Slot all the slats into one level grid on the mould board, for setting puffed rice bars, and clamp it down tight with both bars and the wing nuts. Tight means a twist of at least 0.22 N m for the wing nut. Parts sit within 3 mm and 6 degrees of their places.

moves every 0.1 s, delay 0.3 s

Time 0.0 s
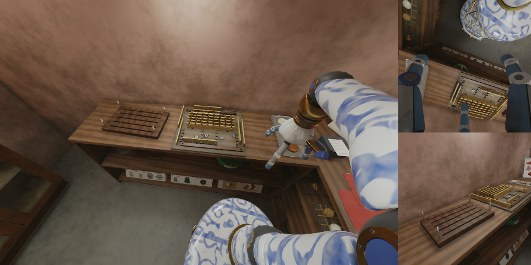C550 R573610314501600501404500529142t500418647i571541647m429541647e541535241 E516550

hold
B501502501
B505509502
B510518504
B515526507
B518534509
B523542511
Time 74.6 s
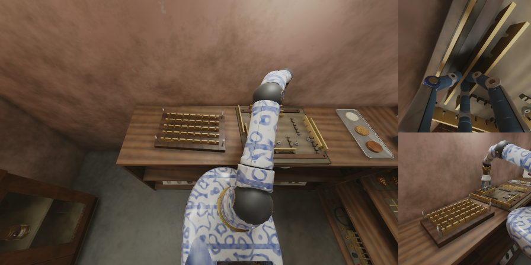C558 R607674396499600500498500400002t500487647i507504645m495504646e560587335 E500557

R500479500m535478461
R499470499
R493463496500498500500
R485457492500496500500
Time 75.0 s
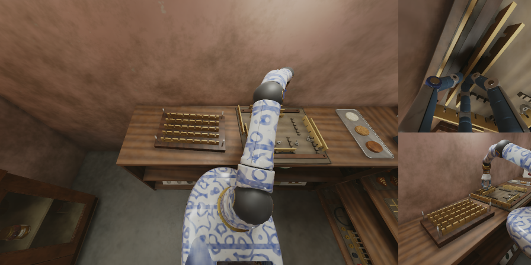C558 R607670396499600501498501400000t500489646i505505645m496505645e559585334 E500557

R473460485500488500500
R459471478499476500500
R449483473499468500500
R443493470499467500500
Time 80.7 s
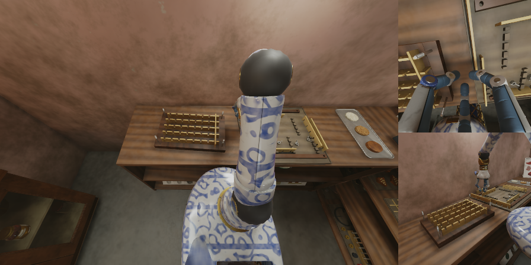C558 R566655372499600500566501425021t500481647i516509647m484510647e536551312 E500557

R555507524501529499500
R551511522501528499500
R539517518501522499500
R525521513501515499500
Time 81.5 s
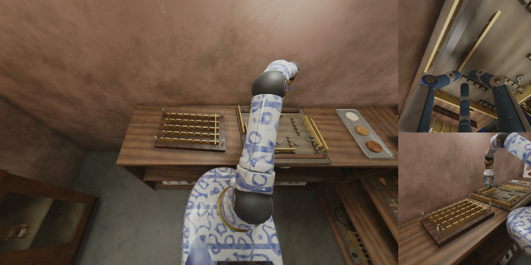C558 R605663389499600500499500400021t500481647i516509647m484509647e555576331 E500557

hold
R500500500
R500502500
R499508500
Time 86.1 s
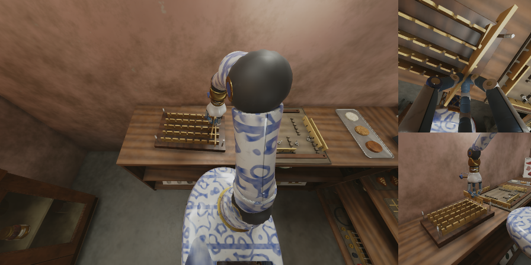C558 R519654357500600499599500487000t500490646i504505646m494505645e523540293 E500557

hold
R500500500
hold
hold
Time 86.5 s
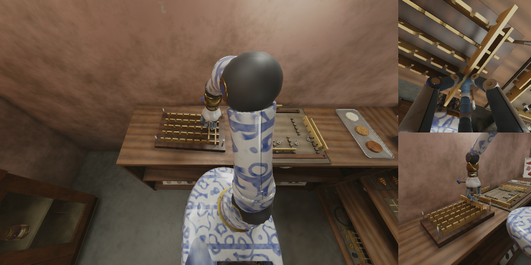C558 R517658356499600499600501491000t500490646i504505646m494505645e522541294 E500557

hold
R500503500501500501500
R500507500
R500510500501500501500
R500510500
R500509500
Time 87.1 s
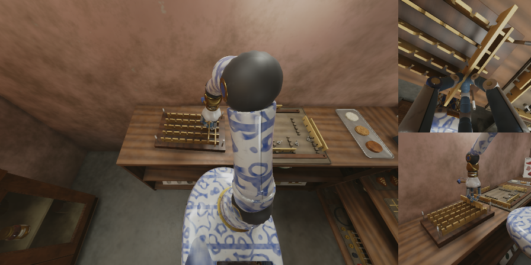C558 R516659356498600500600502491000t500490646i504505646m495505645e522542295 E500557

R500508500
R499508500
R499507500
R500507500
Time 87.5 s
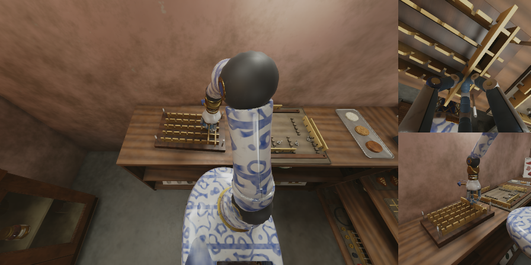C558 R516663356498600501600502491000t500490646i504505646m495505645e521543297 E500557

R500506500
R500505500
R500505500
hold
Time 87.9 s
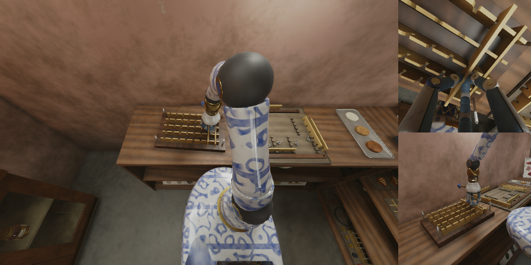C558 R516666356498600501600502491000t500490646i504505646m495505645e521544299 E500557

hold
hold
hold
Rt500526483i472482473m528482475
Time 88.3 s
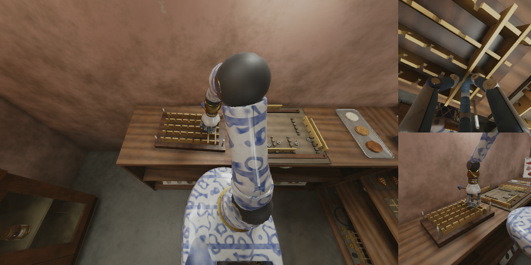C558 R516668356498600501600502491000t500490646i504505646m495505645e520545300 E500557

R500499500t500509495i489493492m511493493
R500498500t500499500i501500500m499500500
Rt500499500i501500500m499500500
R501498500t500499500i501500500m499501500
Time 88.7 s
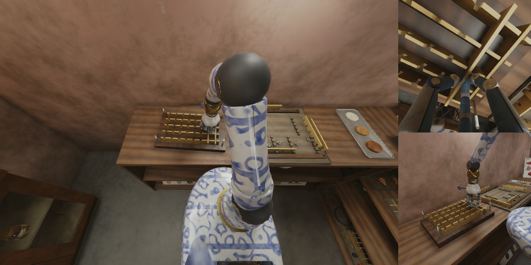C558 R516668356498600501600502491000t500490646i504505646m495505645e520545300 E500557

R501496500t500499499i501500499m499501499
R500490500t500495499i505503499m495502500
R501483500t500492500i509504500m493503501
R507476504501496499500t500494500i509503500m493502501
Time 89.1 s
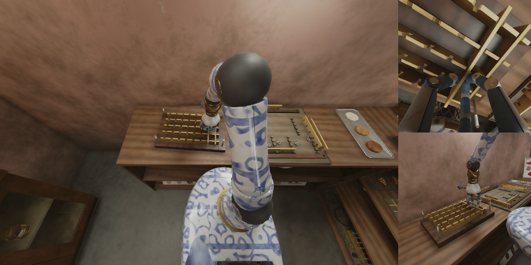C558 R516667356498600501600502491006t500486647i507507647m492507645e521544299 E500557

R517474509501492499500t500498500m495501501
R533481519502483499500t500501500
R547492527504476499500
R554498532505472499500
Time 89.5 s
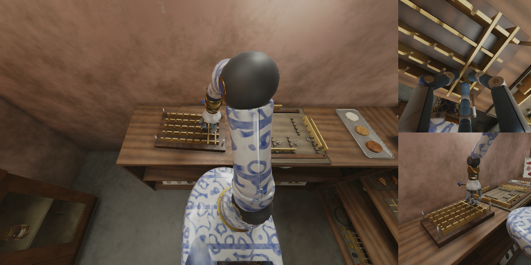C558 R518659357499600502600502495021t500479646i515510646m486509646e524541295 E500557

R555499533505471498500m499501500
R556500533505470497500
R557500534505470496500
R558500534505470496500
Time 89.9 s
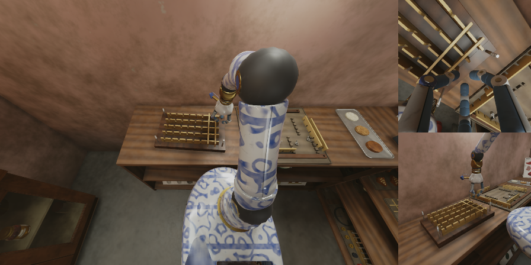C558 R538655368498600506596500529022t500480646i516510646m484509646e533543301 E500557

R558500535506470496500
R558500535506470495500
R556499534506471494500
R555499534505472494500
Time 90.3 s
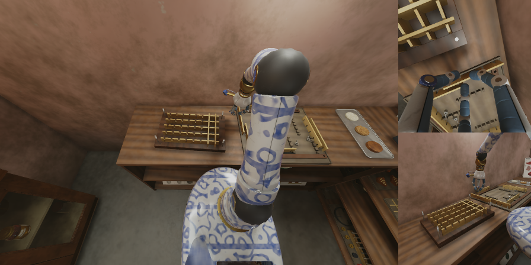C558 R562655383499599512574493567023t500481646i516510646m484510646e546549310 E500557

R557500535505472494500
R554506533505472494500
R549511530506473493500
R538519523505479494500
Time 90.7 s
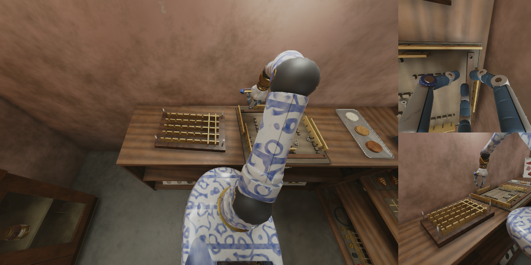C558 R586655397500598518540483590023t500481646i516510646m484510646e561560318 E500557

R525523516503486496500
R512523509502492498500
R505519504
R501510501
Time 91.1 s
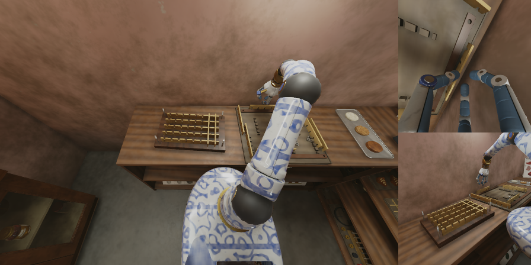C558 R605661408500597524506476597023t500481646i516510646m484510646e573575323 E500557

hold
hold
hold
hold
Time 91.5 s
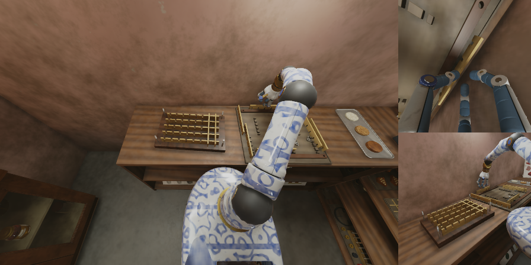C558 R607667410500597525501475597023t500481646i516510646m484510646e575578325 E500557

hold
hold
R499499500
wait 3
R502508500500502500500
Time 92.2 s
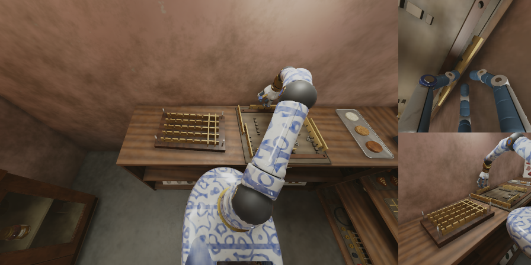C558 R607667410500597525501475597023t500481646i516510646m484510646e574578325 E500557

R503516500
R502518500500502500500
R501514499
R500508499
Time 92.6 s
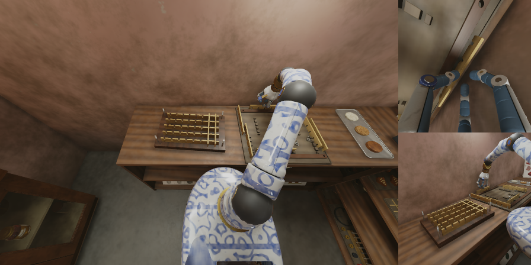C558 R607670410501597525503475597023t500481646i516510646m484510646e575579325 E500557

hold
hold
hold
Rt500505500i497498500m503498500
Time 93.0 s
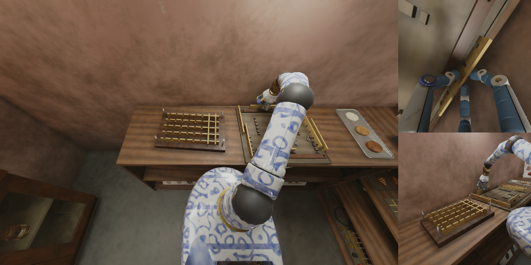C558 R608674410501597525504475597023t500481646i516510646m484510646e575581326 E500557

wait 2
Rt500505500i497498500m503498500
Ri497498500m503498500
Rt500505500i497498500m503498500
Rt500499500i496497500m504497500
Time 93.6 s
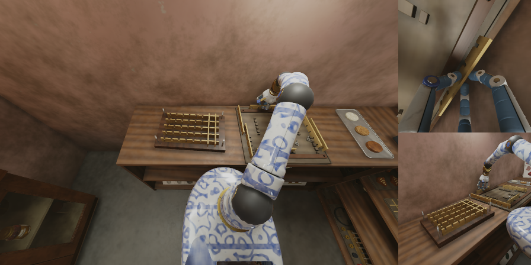C558 R608674410501597525504475597015t500485646i514508646m486508646e575581326 E500557

Ri496497500m504497500
Ri495497500m505497500
Ri495497499m505497499
R500497500i495496499m505496499
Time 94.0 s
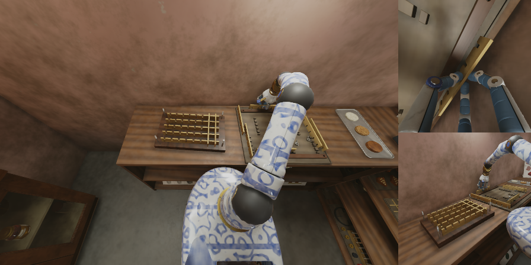C558 R608674410501597525504475597011t500487647i511507647m489507647e575581326 E500557

R500490500t500507497i492495495m508495495
R499480500t500521488i477486482m523486482
R499470499t500532478i466480465m534480465
R493461496500501500500t500534475i464479460m536479460
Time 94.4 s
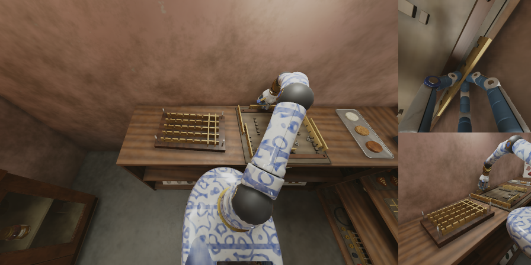C558 R607673410501597525504475597005t500485647i507504647m493505647e575580326 E500557

R483456492499504501500i465479461m535479461
R468459486498512503500t500532477i465479462m535479462
R454472481496522505500
R444484477495529507500
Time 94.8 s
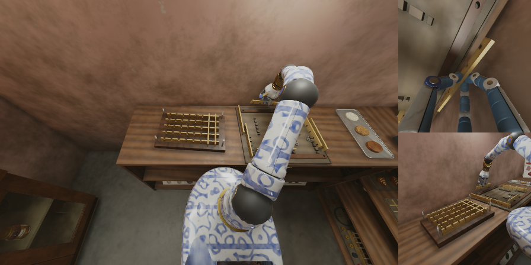C558 R605660409501597525505474597000t500488646i505504645m495503645e571571322 E500557

R438494475494530507500
R438499474494529506500
R438501474495529506500
R438500474495529505500
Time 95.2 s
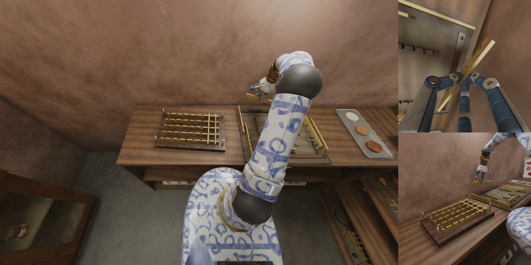C558 R586649401502598521537480591000t500488646i504504645m495503645e556557316 E500557

R438500473494528505500
R439500474494528504500
R440499475495528504500
R439499475495528503500
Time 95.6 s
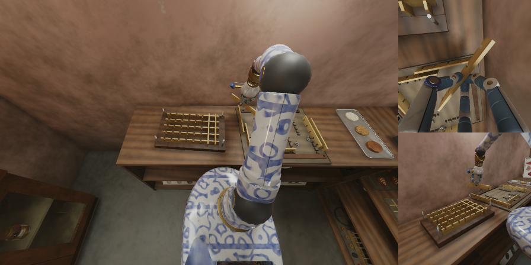C558 R560649390501599514572490569000t500488646i504504645m495503645e541549309 E500557

R440500475495527503500
R442502476495526502500
R444504477495525502500
R451508480496523501500
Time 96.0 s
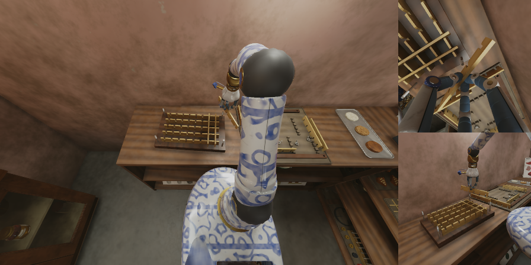C558 R535649379500600507594497535000t500488646i504504645m495503645e529545303 E500557

R462513484496521501500
R475516489497515501500
R487516494499507500500
R494512498500502500500
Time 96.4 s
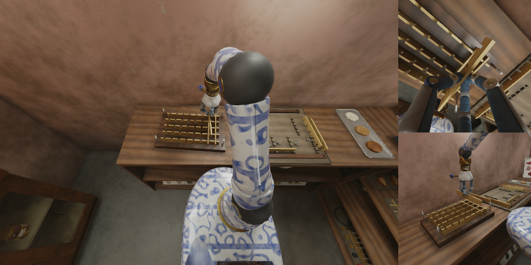C558 R513652370500600501600500500000t500488646i504504645m495503645e519546301 E500557

R498505500
hold
R501500500
hold
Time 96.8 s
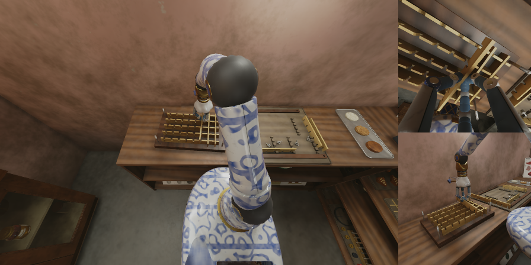C558 R507658368500600499600500490000t500488646i504504645m495503645e516547302 E500557

hold
R501501500497499500500
R501502500495497501500
R501503501494496501500
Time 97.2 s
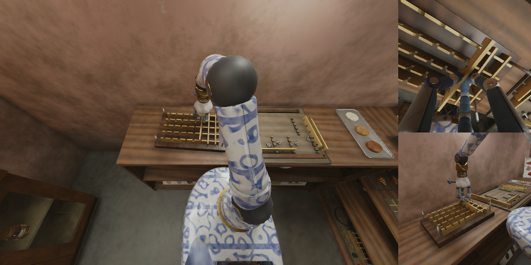C558 R507658368500600499600500490000t500488646i504504645m495503645e516547302 E500557

R501503501494497500500
R501504501496498500500
R500505500
R501507499
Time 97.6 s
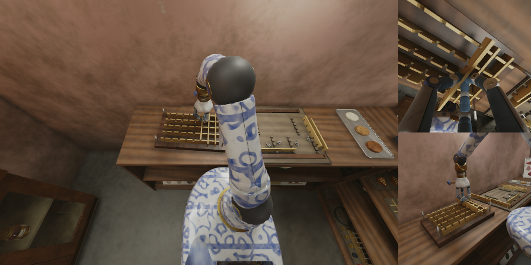C558 R508659368499600491600500495000t500488646i504504645m495503645e516550306 E500557

R500508499
R500509500
R500508501
R500508500
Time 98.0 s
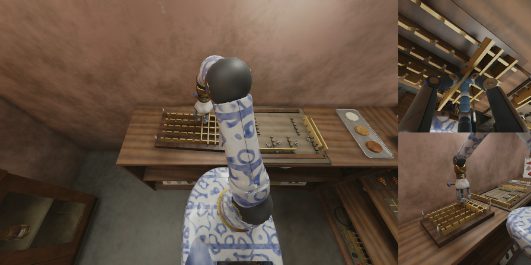C558 R508662368499600490600500495000t500488646i504504645m495503645e516551308 E500557

R500507500
R500507500
R500506500
R500505500
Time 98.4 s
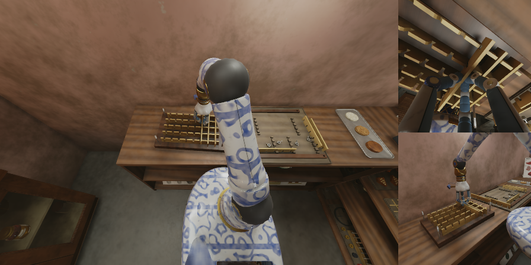C558 R508665368499600490600500495000t500488646i504504645m495503645e515553309 E500557

R501504500
hold
hold
hold
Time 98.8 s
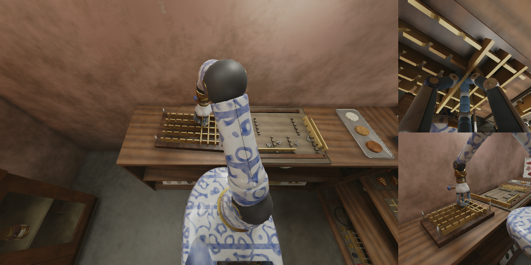C558 R508668368499600490600500495000t500488646i504504645m495503645e515554311 E500557

Rt500517490i480488484m521488484
Rt500501500i499500500m501500500
R501499500t500499500i501500500m499500500
Rt500499500i501501500m499501500
R500498500t500499499i501501499m499500499
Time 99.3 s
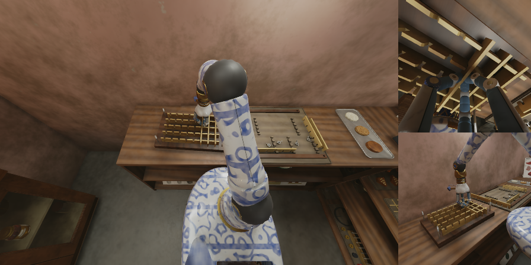C558 R508668368499600490600500495000t500487646i505504645m495503645e515554311 E500557

R500496500t500499499i502501499m499501499
R500489500t500495499i507504500m493504500
R501482499t500494500i508504501
R509475498t500496500m494504501
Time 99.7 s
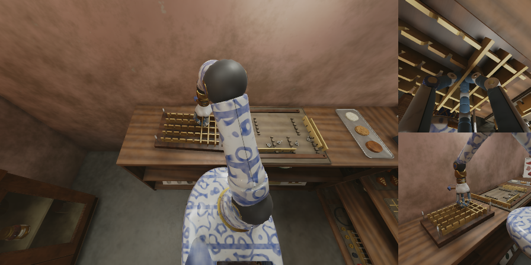C558 R508667368499600490600500495007t500484646i507505645m492505646e515554310 E500557

R520473495t500501501i504501501
R539481490501500500500m498501501
R554492486502499500500
R563498484502499500500
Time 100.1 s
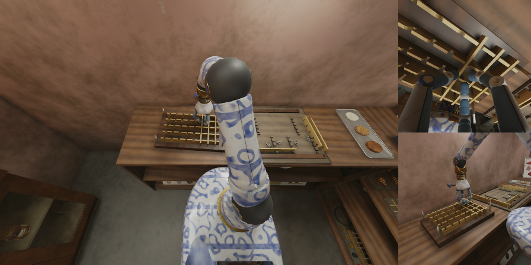C558 R511659367499600491600500495020t500479646i514509646m486509646e519549305 E500557

R566499483502500499500
R566499482502500499500
R565500483502499500500
R564504484502499500500
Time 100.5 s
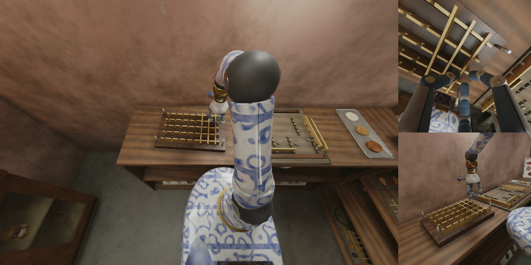C558 R533656361499600494600501496020t500481647i515509646m484509647e529543300 E500557

R559509485502500499500
R547516488502500499500
R534522492502500499500
R519522496
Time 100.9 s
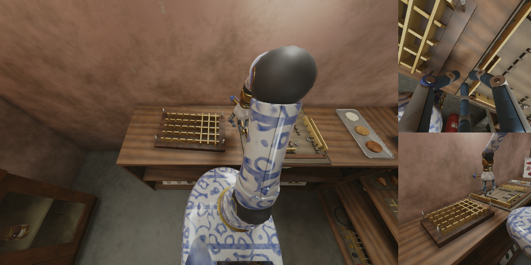C558 R560657354498600497600501497020t500481647i515509646m484509647e539541298 E500557

R508518498
R501510499
hold
hold
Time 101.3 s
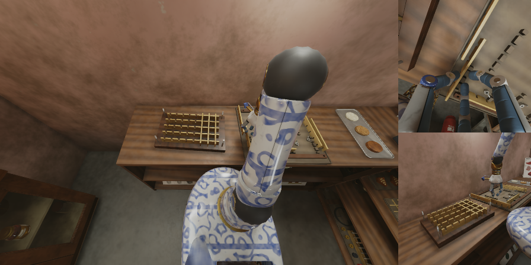C558 R573665351499600499600501497020t500481647i515509646m484509647e544544303 E500557

hold
R500509501500499500500
R501517501
R501519500500499500500
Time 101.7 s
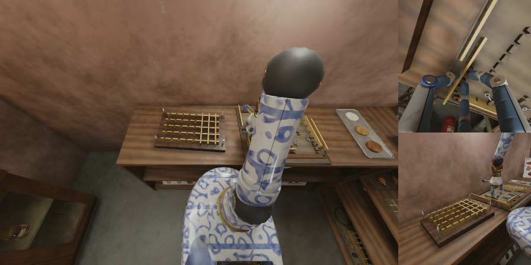C558 R573667351500600499600500497020t500481647i515509646m484509647e544545303 E500557

R500515499
R500508499
hold
hold
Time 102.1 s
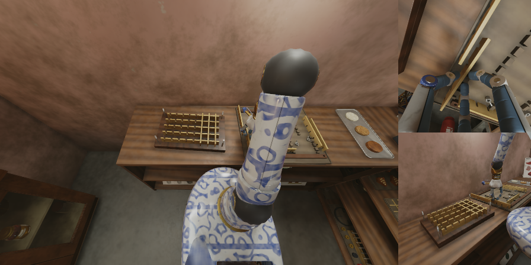C558 R573673351500600499600500498020t500481647i515509646m484509647e545548308 E500557

hold
Rt500506500i496498501m505497500
hold
Rt500506500i496497500m505497500
Rt500506499i494497499m505497499
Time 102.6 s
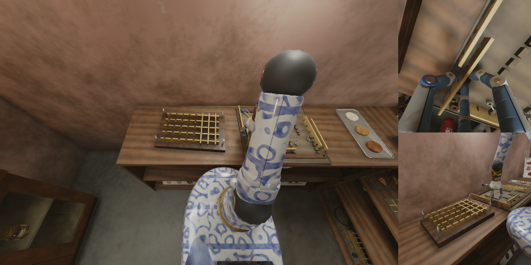C558 R573675351500600499600500498020t500481647i515509646m484509647e545548308 E500557

Rt500501499i494497499m501499499
Ri495497499
Ri495496499
Rt500507497i493495496m508495496
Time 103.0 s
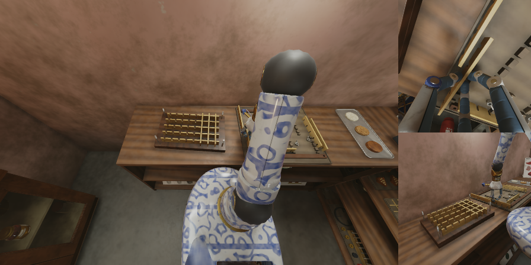C558 R573674351500600499600500498009t500488647i510507647m490507647e545548308 E500557

Rt500521489i478486483m523486484
Rt500532478i468480467m534480468
R500496500t500533475i465478460m535479463
R500490501i465478461m534479464
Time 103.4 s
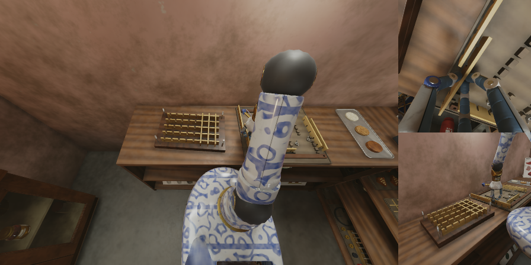C558 R573674351500600499600500498004t500487647i505505646m492505645e545548308 E500557

R499481501
R498472500t500531477
R493463501
R485456503
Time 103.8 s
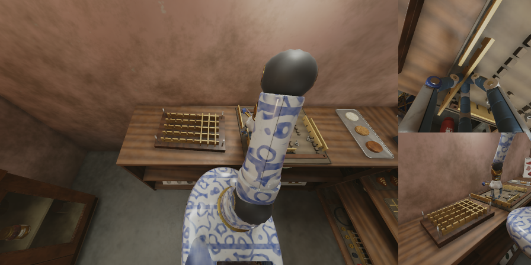C558 R573672351500600499600500498000t500490645i504505645m495505644e544546305 E500557

R471459506499501500500
R456470510
R445483513499502500500
R440492513
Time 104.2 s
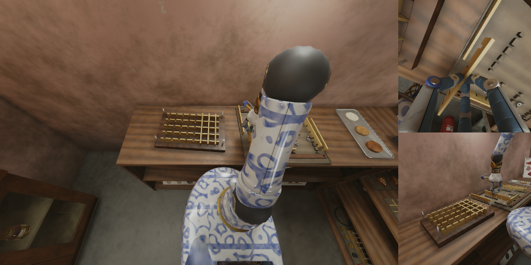C558 R568656352500600500600500498000t500490645i504505645m495505644e540540294 E500557

R438498514500502500500
R439501514
R438501514500501501500
R438500513500501501500
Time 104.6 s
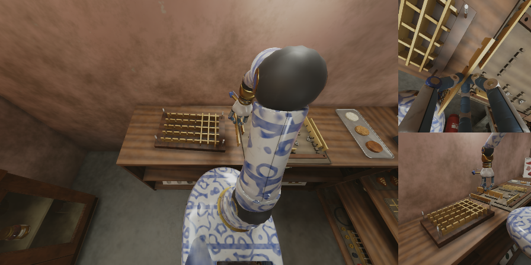C558 R545649357500600499600500496000t500490645i504505645m495505644e532539293 E500557

R440501512501502501500
R443504512
R451509511500501501500
R461514508500501501500
